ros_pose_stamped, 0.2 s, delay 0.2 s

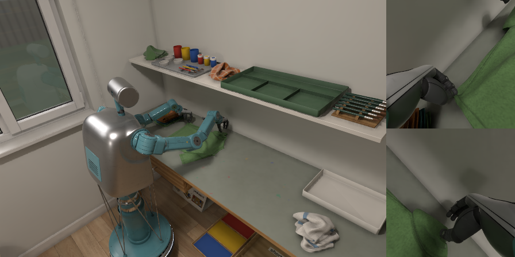R 752 -145 860, 13 3 -99, 98 15 13, 33, tips 15 23 124, 21 70 125, 4 71 125. L 698 175 828, 5 0 -100, -100 8 -5, 0, tips 13 -52 120, 22 -50 123, 5 -58 126. Base. Camera -426 -1248 1875, 54 66 -52, 74 -67 -9
right_pose: {position: {x: 0.7521, y: -0.1450, z: 0.8600}, orientation: {x: 0.649, y: 0.758, z: 0.053, w: 0.041}}
right_gripper: {position: 0.0326}
right_thumb: {thumb_x: 0.0150, thumb_y: 0.0232, thumb_z: 0.1241}
right_index: {index_x: 0.0212, index_y: 0.0702, index_z: 0.1253}
right_middle: {middle_x: 0.0042, middle_y: 0.0714, middle_z: 0.1252}
left_pose: {position: {x: 0.6984, y: 0.1747, z: 0.8276}, orientation: {x: -0.677, y: 0.736, z: -0.016, w: 0.020}}
left_gripper: {position: 0.0000}
left_thumb: {thumb_x: 0.0126, thumb_y: -0.0519, thumb_z: 0.1196}
left_index: {index_x: 0.0216, index_y: -0.0501, index_z: 0.1233}
left_middle: {middle_x: 0.0054, middle_y: -0.0576, middle_z: 0.1256}
base: {forward: 0.0000, left: 0.0000, turn_left: 0.000}

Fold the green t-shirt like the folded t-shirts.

right_pose: {position: {x: 0.7602, y: -0.1453, z: 0.8348}, orientation: {x: 0.653, y: 0.755, z: 0.038, w: 0.029}}
right_gripper: {position: 0.0221}
right_thumb: {thumb_x: 0.0153, thumb_y: 0.0317, thumb_z: 0.1226}
right_index: {index_x: 0.0212, index_y: 0.0637, index_z: 0.1237}
right_middle: {middle_x: 0.0043, middle_y: 0.0679, middle_z: 0.1246}
left_pose: {position: {x: 0.6984, y: 0.1748, z: 0.8276}, orientation: {x: -0.677, y: 0.736, z: -0.016, w: 0.019}}
left_thumb: {thumb_x: 0.0200, thumb_y: -0.0782, thumb_z: 0.1024}
left_index: {index_x: 0.0191, index_y: -0.0312, index_z: 0.1122}
left_middle: {middle_x: 0.0052, middle_y: -0.0432, middle_z: 0.1179}
base: {forward: 0.0001, left: 0.0000, turn_left: 0.000}
